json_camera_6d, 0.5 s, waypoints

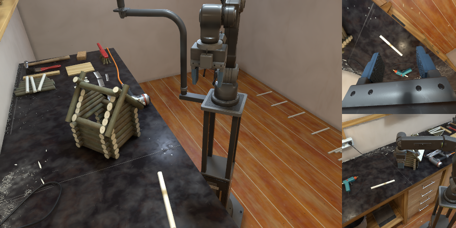R 110 -102 759, 4 83 56, 95 15 -27, 64. Camera 701, -4 -83 -56
{"arm": {"position": [0.110, -0.102, 0.759], "rotation": [0.309, -0.544, 0.780, 0.950, 0.146, -0.274], "gripper": 0.064}}

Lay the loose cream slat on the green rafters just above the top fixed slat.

{"arm": {"position": [0.033, 0.073, 0.769], "rotation": [0.007, -0.564, 0.826, 0.999, -0.027, -0.027], "gripper": 0.051}}
